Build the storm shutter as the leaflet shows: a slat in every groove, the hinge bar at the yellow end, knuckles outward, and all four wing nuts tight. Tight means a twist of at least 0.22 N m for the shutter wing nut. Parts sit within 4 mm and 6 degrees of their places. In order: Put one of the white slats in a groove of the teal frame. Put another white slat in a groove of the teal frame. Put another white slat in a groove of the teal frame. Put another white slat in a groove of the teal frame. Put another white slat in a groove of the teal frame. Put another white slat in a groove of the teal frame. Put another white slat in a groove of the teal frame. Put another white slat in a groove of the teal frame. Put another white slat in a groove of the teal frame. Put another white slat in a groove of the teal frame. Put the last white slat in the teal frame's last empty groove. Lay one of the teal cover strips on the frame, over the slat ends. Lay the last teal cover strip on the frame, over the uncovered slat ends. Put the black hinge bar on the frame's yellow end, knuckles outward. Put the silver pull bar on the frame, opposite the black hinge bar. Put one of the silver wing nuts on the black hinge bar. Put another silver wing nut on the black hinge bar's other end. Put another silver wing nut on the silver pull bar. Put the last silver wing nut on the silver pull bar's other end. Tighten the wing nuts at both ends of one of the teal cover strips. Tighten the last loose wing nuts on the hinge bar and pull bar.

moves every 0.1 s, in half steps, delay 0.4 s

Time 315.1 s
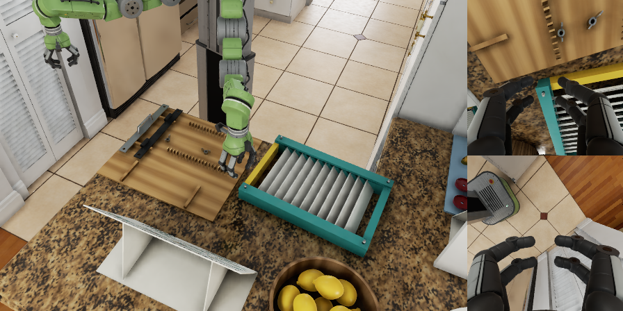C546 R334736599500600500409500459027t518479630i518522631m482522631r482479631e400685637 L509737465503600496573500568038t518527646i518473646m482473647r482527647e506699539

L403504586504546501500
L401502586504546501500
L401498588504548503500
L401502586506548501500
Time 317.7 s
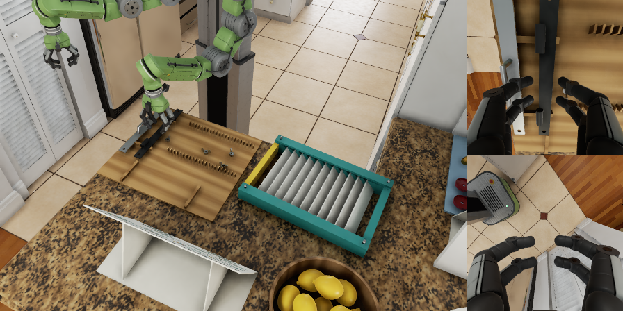C546 R334736599500600500409500459027t518479630i518522631m482522631r482479631e400685637 L438751526500600500591500458039t518528646i518473646m482473647r482527647e491712577

Le510456510
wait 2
L502508502
L499518504500500502500
L497522504
L500520502
L502518500
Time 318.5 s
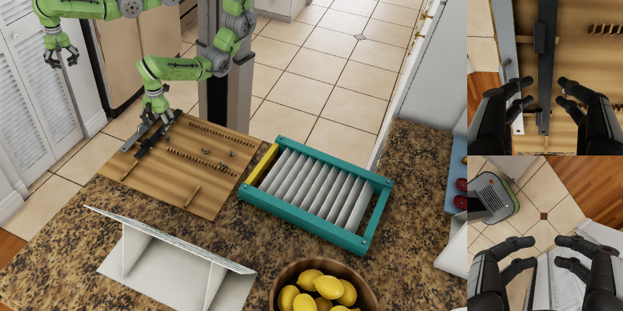C546 R334736599500600500409500459027t518479630i518522631m482522631r482479631e400685637 L439752526500600500591500458039t518528646i518473646m482473647r482527647e491713577

L502516500
hold
L504502503
hold
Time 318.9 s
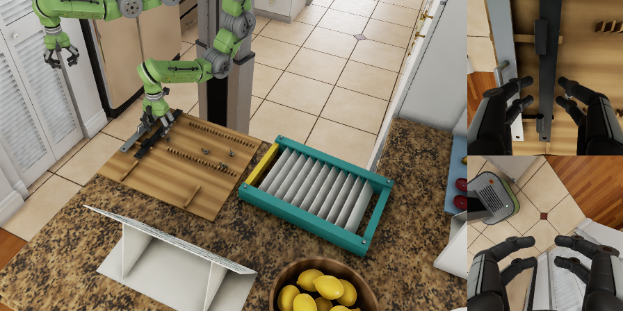C546 R334736599500600500409500459027t518479630i518522631m482522631r482479631e400685637 L438756526500600500591500458039t518528646i518473646m482473647r482527647e492715578

hold
Lt500498500i500502500m500503500r500497500
Lt500496500i500505500m500505500r500495500
Lt500496500m500505500r500495500
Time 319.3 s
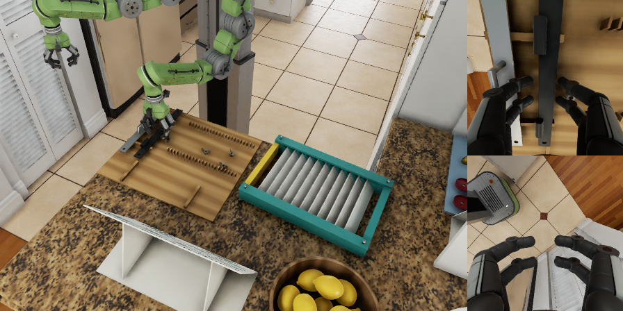C546 R334736599500600500409500459027t518479630i518522631m482522631r482479631e400685637 L438758526500600500591500458039t518528646i518473646m482473647r482527647e492716578

Lt500496500i500505500m500505500r500495500
Lt500496500i500504500m500505500r500499500
Lt500496500r500501500
Lt500489496i500516494m500517493r500482493
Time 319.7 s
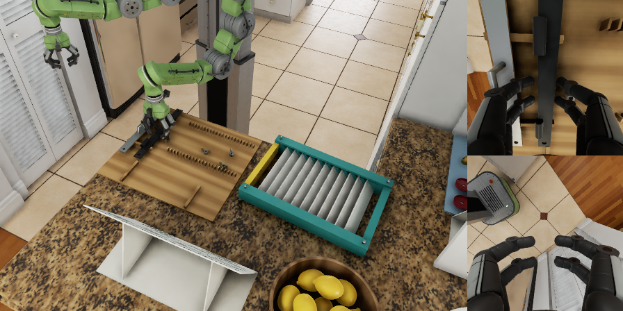C546 R334736599500600500409500459027t518479630i518522631m482522631r482479631e400685637 L438758526499600500591500458033t518525646i518476646m482476647r482524647e492716578

Lt500478490i500531485m500532484r500466484
L502498500t500475488i500535481m500535481r500463481
L502490500t500478490i500532484m500532484r500467484
L502480500t500480491i500529485m500530485r500470485
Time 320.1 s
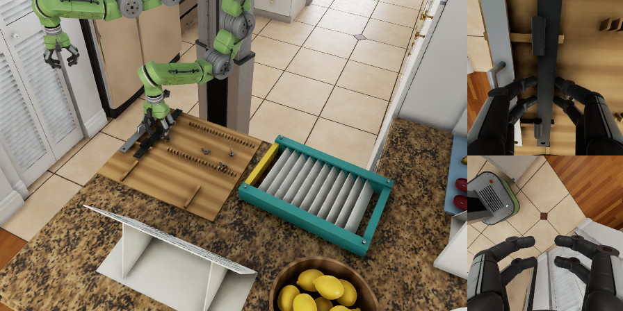C546 R334736599500600500409500459027t518479630i518522631m482522631r482479631e400685637 L438758526499600500591500458025t518521647i518480646m482480647r482522647e492716578

L500468500t500481492i500528487m500529486r500471487
L500462500t500482492i500527487m500528487r500472487
L500458502m500527487
L502460502t500483493i500526488r500473488
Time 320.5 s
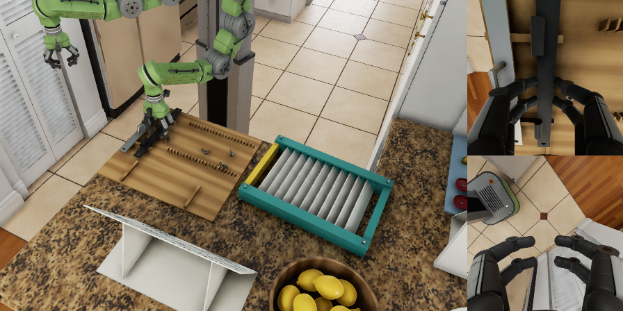C546 R334736599500600500409500459027t518479630i518522631m482522631r482479631e400685637 L438757526499600500591500458022t518519646i518482646m482481646r482519646e492715578

L502470502
L502480500m500527488
L502488500
Lm500526488r500474488
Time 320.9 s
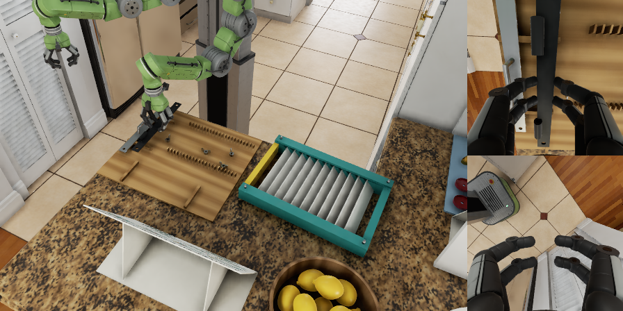C546 R334736599500600500409500459027t518479630i518522631m482522631r482479631e400685637 L438749526499600500591501458022t518519646i518481646m482481646r482519646e491712577

hold
hold
L504484503
L506468501
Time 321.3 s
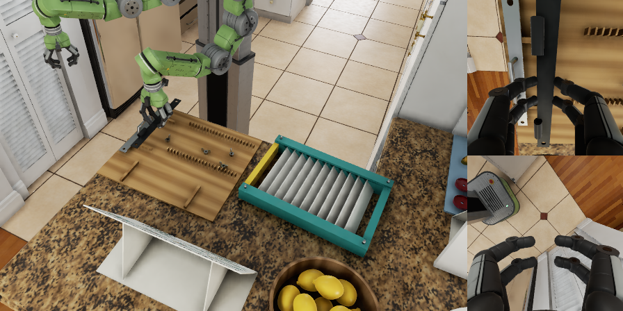C546 R334736599500600500409500459027t518479630i518522631m482522631r482479631e400685637 L438746526499600500591500458022t518519646i518481646m482481646r482519646e490709577

L514456493500502500500
L526454481
L549468461
L571484443500502500500
L586492430
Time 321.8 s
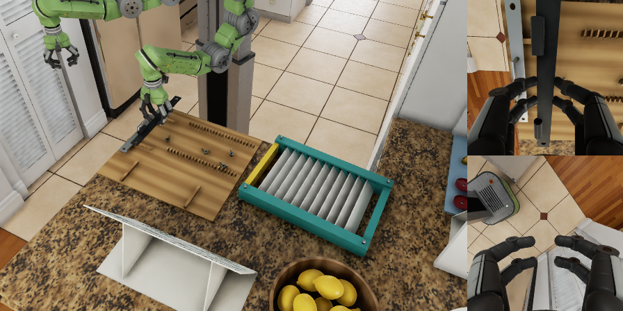C546 R334736599500600500409500459027t518479630i518522631m482522631r482479631e400685637 L439741526499600500591500458022t518519646i518481646m482481646r482519646e490707577

L595496423500502498500
L600494428
L606494438498504500500
L613496443498504500500
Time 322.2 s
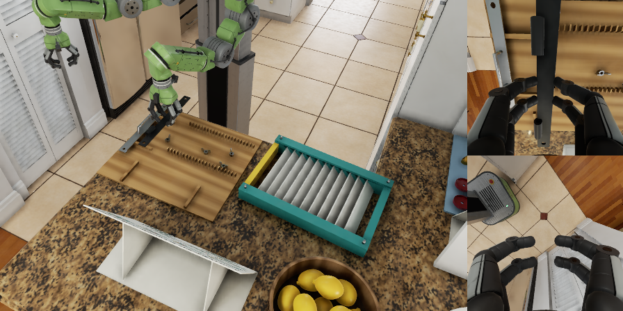C546 R334736599500600500409500459027t518479630i518522631m482522631r482479631e400685637 L450736516499600500590501457022t518519646i518481646m482481646r482519646e493701575

L619498446
L622500451498502498500
L625500458498504498500
L625498468
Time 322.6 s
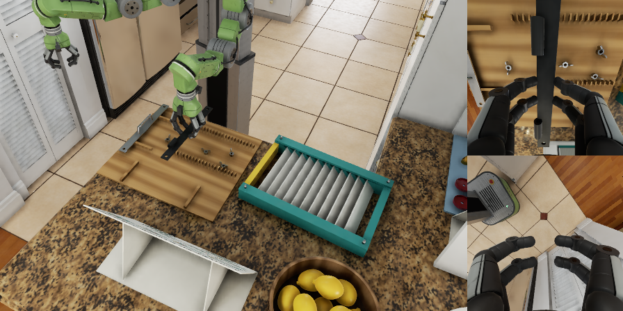C546 R334736599500600500409500459027t518479630i518522631m482522631r482479631e400685637 L472735501499600501589501455022t518519646i518481646m482481646r482519646e496698570

L625496476498502498500
L627496489498502498500
L626496501498504498500
L621498508
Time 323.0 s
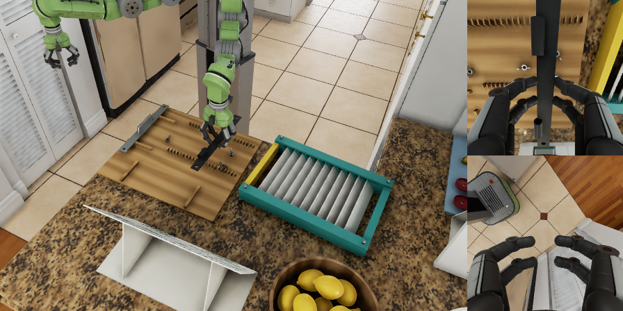C546 R334736599500600500409500459027t518479630i518522631m482522631r482479631e400685637 L498735491499600501588501453022t518519646i518481646m482481646r482519646e502697565

L612500512
L596504511500502498500
L580508508
L556520507
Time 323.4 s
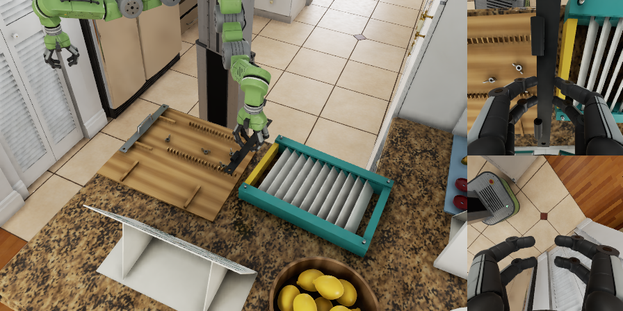C546 R334736599500600500409500459027t518479630i518522631m482522631r482479631e400685637 L525735489499600501587501451022t518519646i518481646m482481646r482519646e509695561

L533532509
L511532506
L501524504
L497512504
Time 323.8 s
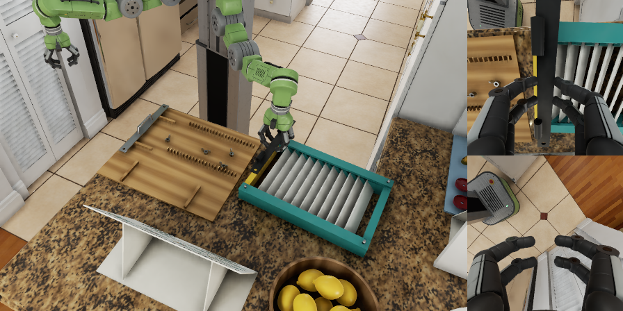C546 R334736599500600500409500459027t518479630i518522631m482522631r482479631e400685637 L545737491499600501587501450022t518519646i518482646m482481646r482519646e516694559

hold
hold
Le494452511
hold
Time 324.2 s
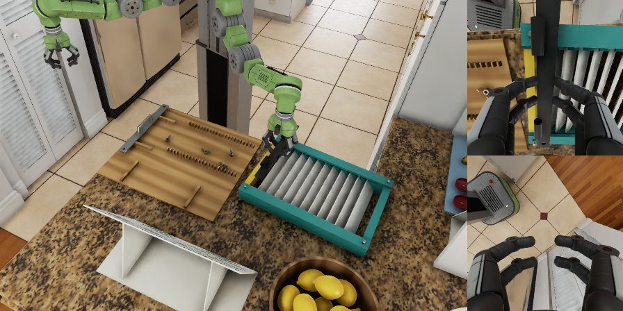C546 R334736599500600500409500459027t518479630i518522631m482522631r482479631e400685637 L547743492500600501587501450022t518519646i518481646m482481646r482519646e517697560

hold
L499498504
hold
L499496504
Le494452511
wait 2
L489500494
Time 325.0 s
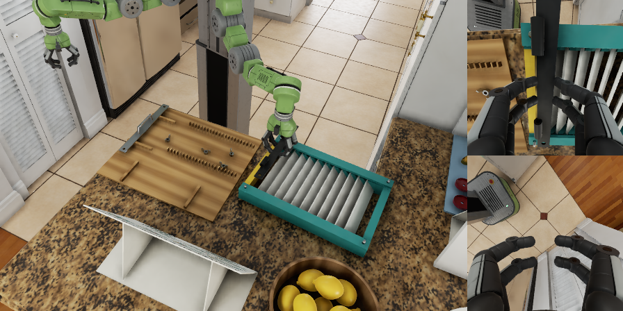C546 R334736599500600500409500459027t518479630i518522631m482522631r482479631e400685637 L547743492500600501587500450022t518519646i518481646m482481646r482519646e517698560

L476502485
L467502479500502498500
L466500479
L465500481
L469502483500500500500
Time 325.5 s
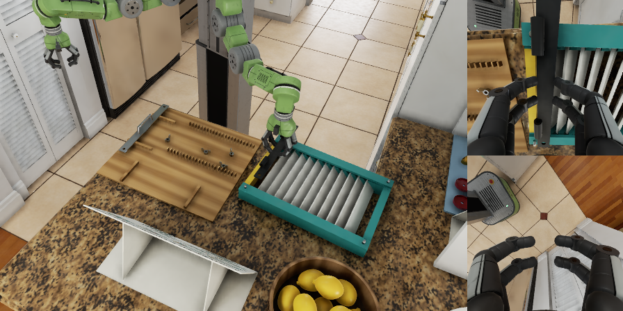C546 R334736599500600500409500459027t518479630i518522631m482522631r482479631e400685637 L546744491500600501587500450022t518519646i518481646m482481646r482519646e516698560

L478504489
L489506496500500500500
L498504500
hold
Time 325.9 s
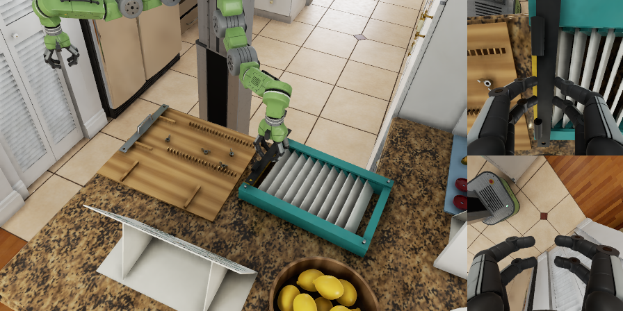C546 R334736599500600500409500459027t518479630i518522631m482522631r482479631e400685637 L539744486501600501586500449022t518519646i518481646m482481646r482519646e515698557

hold
hold
L499500504
L499502504500498500500
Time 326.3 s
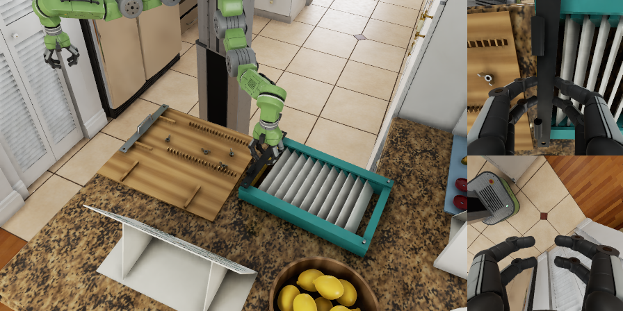C546 R334736599500600500409500459027t518479630i518522631m482522631r482479631e400685637 L536746484501600502586500450022t518519646i518481646m482481646r482519646e514699556

L498504502
L498504500
L500502502
L503498505502500500500
L503498507
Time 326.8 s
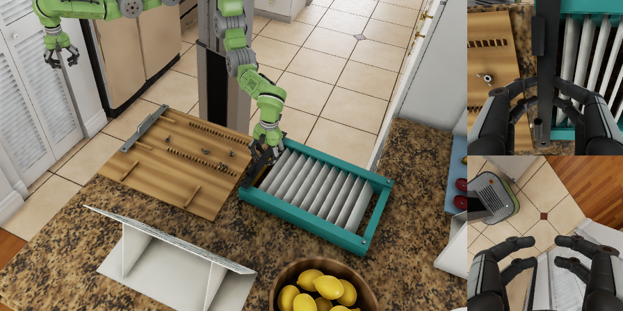C546 R334736599500600500409500459027t518479630i518522631m482522631r482479631e400685637 L536746485501600502587500450022t518519646i518481646m482481646r482519646e514699556

hold
hold
L498498502
L498500500
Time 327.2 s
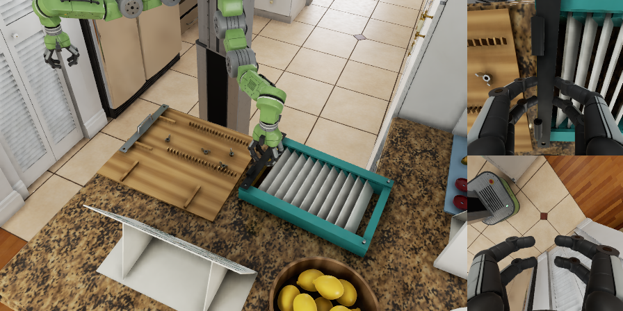C546 R334736599500600500409500459027t518479630i518522631m482522631r482479631e400685637 L536747484501600502587500450022t518519646i518481646m482481646r482519646e514699556

L500500500498500500500
L500502502498498502500
L499502504498498502500
L502500502498502502500
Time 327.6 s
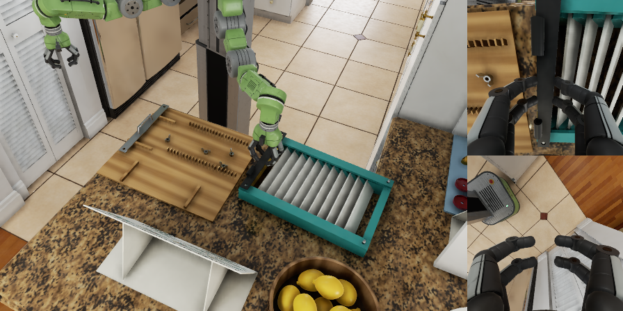C546 R334736599500600500409500459027t518479630i518522631m482522631r482479631e400685637 L536747485501600503587500450022t518519646i518481646m482481646r482519646e514699556

L504500501498504500500
L502500502498502500500
L499500504498498500500
L497502504
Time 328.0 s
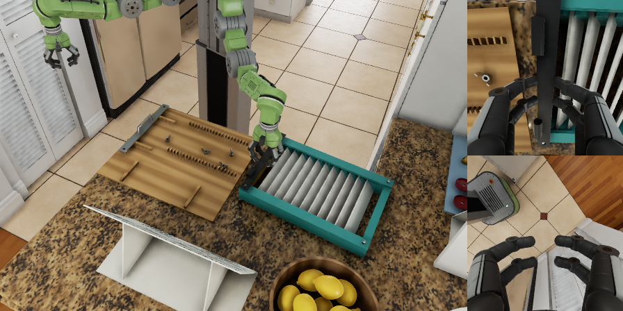C546 R334736599500600500409500459027t518479630i518522631m482522631r482479631e400685637 L535748484500600501587500451022t518519646i518481646m482481646r482519646e514700556

L498502502500500502500
L501502504
L503502507
L501502504
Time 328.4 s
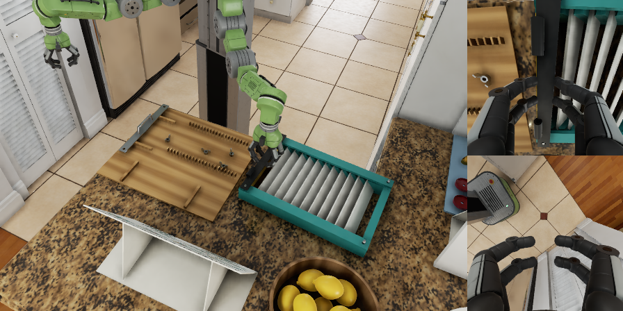C546 R334736599500600500409500459027t518479630i518522631m482522631r482479631e400685637 L536749484501600500587500451022t518519646i518481646m482481646r482519646e514701557

L502500500
L500500498
L500502500
hold
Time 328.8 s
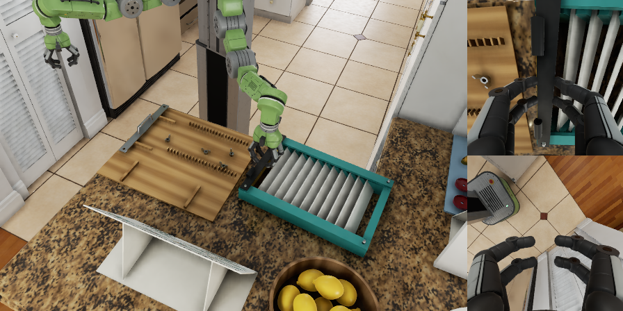C546 R334736599500600500409500459027t518479630i518522631m482522631r482479631e400685637 L536750485500600500587501450022t518519646i518481646m482481646r482519646e514701557

hold
L500498502
hold
Lt500487495i500520492m500520492r500480493
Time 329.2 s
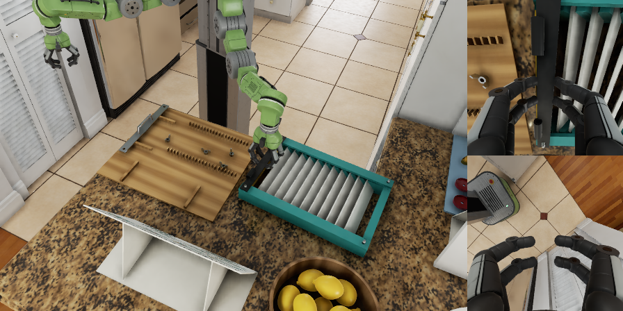C546 R334736599500600500409500459027t518479630i518522631m482522631r482479631e400685637 L536751484500600500587501450022t518519646i518481646m482481646r482519646e514701557

Lt500496499i500507498m500507498r500493498
Lt500501500i500499500m500499500r500501500
Lt500501500i500499500m500499500
Lt500501500i500499500m500499500r500501500
Lt500502500i500498500m500498500r500501500
L500498502r500502500
hold
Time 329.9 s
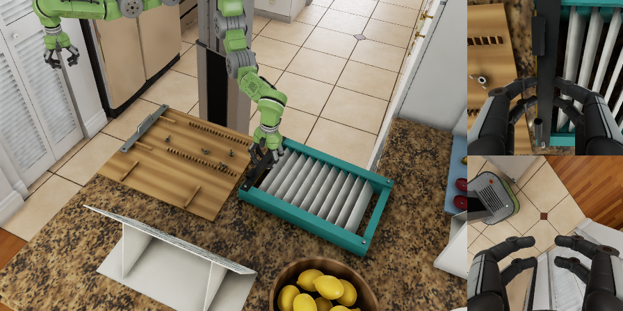C546 R334736599500600500409500459027t518479630i518522631m482522631r482479631e400685637 L536751484500600500587501450025t518521646i518480646m482480646r482521646e514701557

L500500502i500498500m500498500r500502500
Lt500501500i500498500m500498500
Li500498500m500498500r500502500
Lt500501500i500498500m500498500
Lt500501500
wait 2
L500484502
L499470504
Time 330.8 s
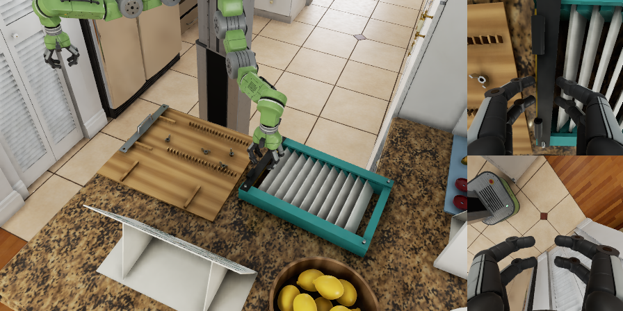C546 R334736599500600500409500459027t518479630i518522631m482522631r482479631e400685637 L535751484500600500587501450034t518525646i518475646m482475646r482525646e514701557

L495452503
L489444506t500502500i500498500m500498500r500502500
L470450506
L449468508500498500500
L422482511
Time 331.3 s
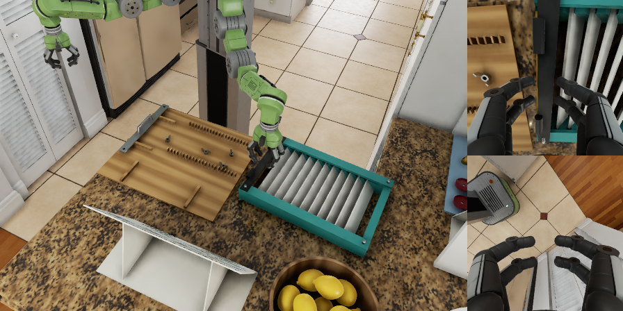C546 R334736599500600500409500459027t518479630i518522631m482522631r482479631e400685637 L535748484500600500587500450035t518525646i518475646m482475646r482525646e514700557

L401494515500498500500
Re498502500 L386498520e465498523
Re498504500 L379496524502498502500e467494524
L379496535502496502500
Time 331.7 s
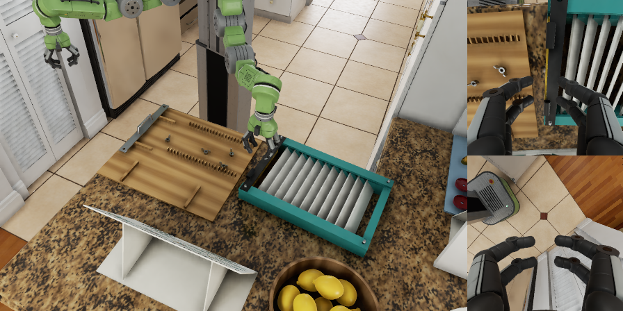C546 R334736599500600500409500459027t518479630i518522631m482522631r482479631e400685637 L529738485500600500587500451038t518527646i518473646m482473646r482527647e512696557

L381498543
L386498548500498502500
L392500550500498502500
L397500555502498502500
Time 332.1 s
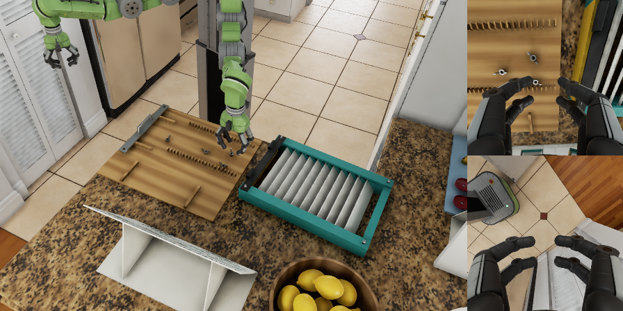C546 R334736599500600500409500459027t518479630i518522631m482522631r482479631e400686637 L505737489500600500588500452038t518527646i518473646m482473646r482527647e504696563

L398502561502498502500
L401502566502498502500
L404504570502498502500
L405502577502496502500
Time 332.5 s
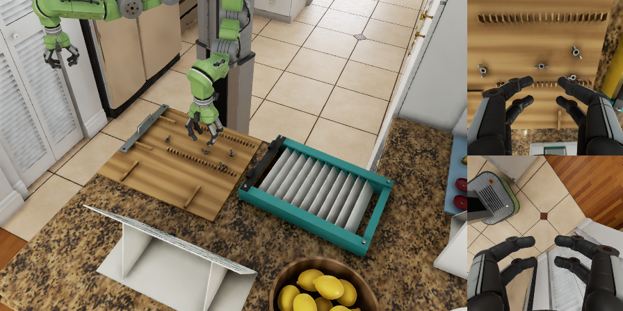C546 R334736599500600500409500459027t518479630i518522631m482522631r482479631e400686637 L480737498501600499589499454038t518527646i518473646m482473646r482527647e498699570

L408502583
L415498587502498502500
L425496587502498502500
L433498580502498502500
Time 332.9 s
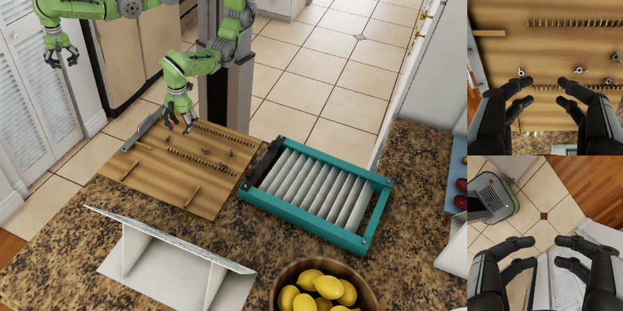C546 R334736599500600500409500459027t518479630i518522631m482522631r482479631e400686637 L459737512500600499589499455038t518527646i518473646m482473646r482527647e495701575

L437502569
L451510551502498502500
L468524538
L485536522
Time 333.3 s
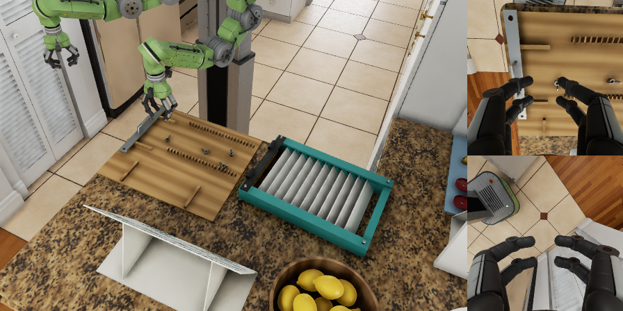C546 R334736599500600500409500459027t518479630i518522631m482522631r482479631e400686637 L440737530500600499590499457038t518527646i518473646m482473646r482527647e493702579

L496542507
L502534502
L502522502
L502510502
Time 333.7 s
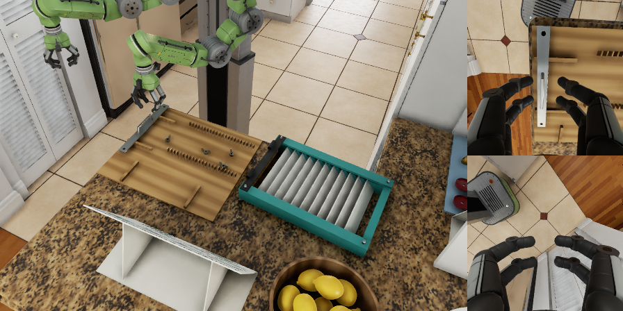C546 R334736599500600500409500459027t518479630i518522631m482522631r482479631e400686637 L429740542500600499591500458038t518527646i518473646m482473646r482527647e490705581

L502502500500500500500
hold
hold
hold
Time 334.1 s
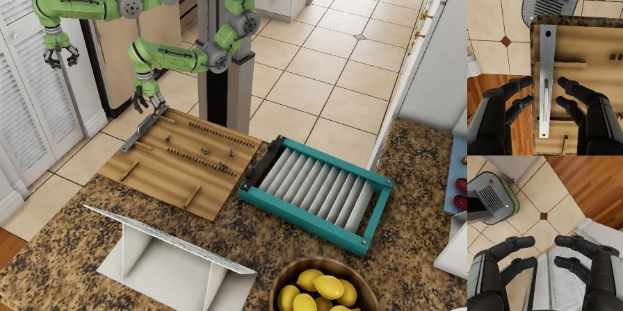C546 R334736599500600500409500459027t518479630i518522631m482522631r482479631e400686637 L428748543500600500591500458038t518527646i518473646m482473646r482527647e490711581

hold
L504500501
L504500499
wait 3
L498504489
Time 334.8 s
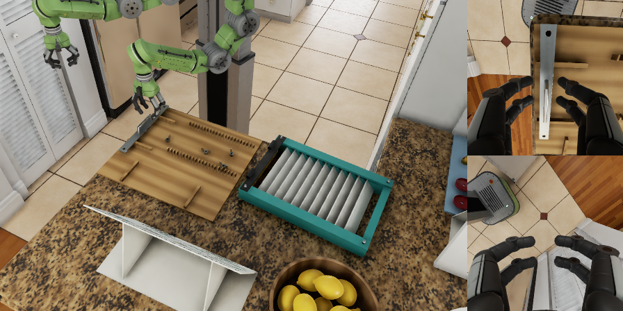C546 R334736599500600500409500459027t518479630i518522631m482522631r482479631e400686637 L428748543500600500591500458038t518527646i518473646m482473646r482527647e490711581

L494510478e486498489
L488516469e483498484
L484522466
L486522469500502502500
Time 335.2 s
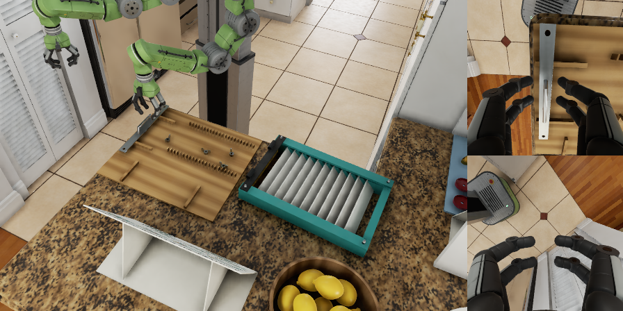C546 R334736599500600500409500459027t518479630i518522631m482522631r482479631e400686637 L428748542500600500591500458038t518527646i518473646m482473646r482527647e490711581

L491520476
L498518487
L501518496
L502516500
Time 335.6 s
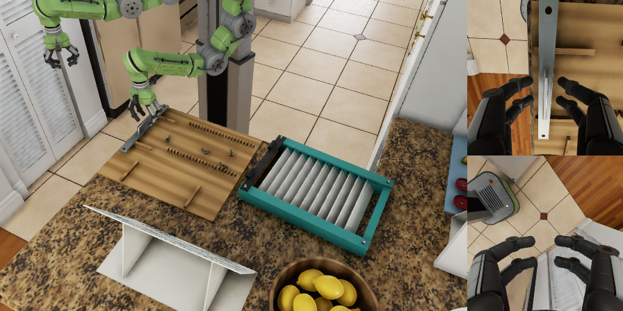C546 R334736599500600500409500459027t518479630i518522631m482522631r482479631e400686637 L425752536500600500591500458038t518527646i518473646m482473646r482527647e487711578

L502512500
hold
L502502498
L502500500
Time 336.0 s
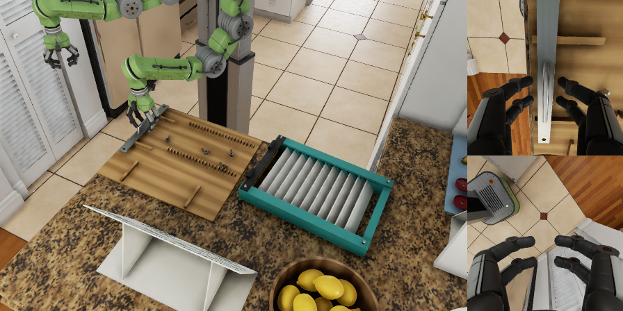C546 R334736599500600500409500459027t518479630i518522631m482522631r482479631e400686637 L424757533500600500591501458038t518527646i518473646m482473646r482527647e485712576

hold
hold
hold
L502500500
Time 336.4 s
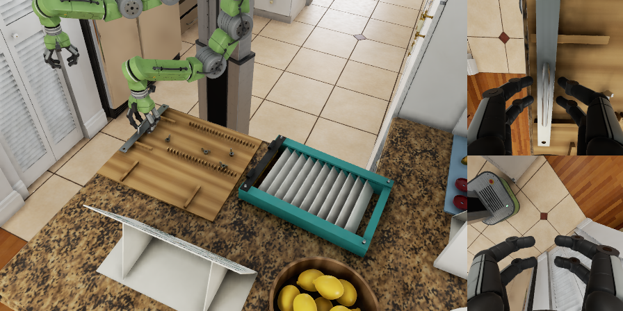C546 R334736599500600500409500459027t518479630i518522631m482522631r482479631e400686637 L424758533499600500591501458038t518527646i518473646m482473646r482527647e485713576

L502502500t500498500i500502500m500503500r500497500
Lt500496500i500504500m500505500r500495500
Li500504500r500495500
Lt500496500i500504500m500505500r500495500
Lt500496500i500504500m500505500r500495500
Lt500496500i500504500
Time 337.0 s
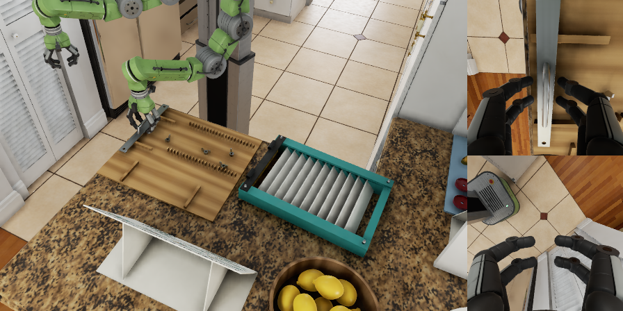C546 R334736599500600500409500459027t518479630i518522631m482522631r482479631e400686637 L424758533499600500591501458036t518526646i518474646m482474646r482526647e485713577

Lt500496499i500507498m500508498r500492498
Lt500484493i500523490m500525489r500475489
L502498500t500475488i500535481m500537480r500463480
L502488500t500479490i500530485m500532483r500468483
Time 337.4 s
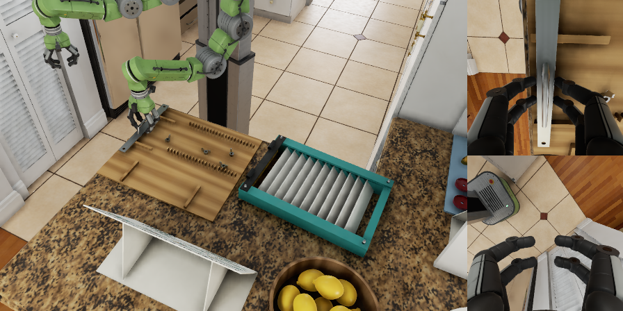C546 R334736599500600500409500459027t518479630i518522631m482522631r482479631e400686637 L424758533499600500591501458026t518521646i518479646m482479647r482521647e486713577

L504478501t500481491i500528487m500530485r500470485
L504468501t500482492i500527488m500529486r500471486
L504460501
L504458501
L504462501
L502470500i500526488m500528486r500472486e495476497
